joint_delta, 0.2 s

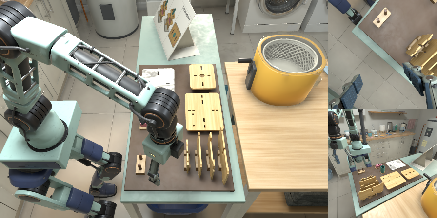R joints 15 18 -6 96 2 66 11, 477 -164 264, -1 0 -100, 53 85 -1, 91. Torso joints 330. Base. Camera 515 -478 953, -6 61 -79, 100 3 -5

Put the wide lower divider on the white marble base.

R468541495467514488613490 B500500500
